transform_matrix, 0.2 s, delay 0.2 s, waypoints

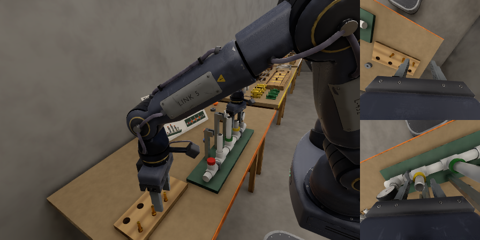R 468 -227 128, -1 0 -100, 27 96 0, 55. L 441 421 241, 0 0 -100, -36 93 0, 55. Base. Camera 182 667 628, 53 -72 -45, -83 -55 -9
right matrix: -0.963 0.268 -0.007 0.468 0.268 0.963 0.002 -0.227 0.008 0.000 -1.000 0.128; gripper: 0.055
left matrix: -0.933 -0.360 0.003 0.441 -0.360 0.933 -0.001 0.421 -0.002 -0.002 -1.000 0.241; gripper: 0.055
base: 0.000 0.000 0.000

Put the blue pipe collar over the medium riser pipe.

right matrix: -0.996 0.047 0.082 0.482 0.047 0.999 0.001 -0.229 -0.082 0.005 -0.997 0.198; gripper: 0.063
left matrix: -0.933 -0.360 0.003 0.440 -0.360 0.933 -0.001 0.421 -0.003 -0.002 -1.000 0.241
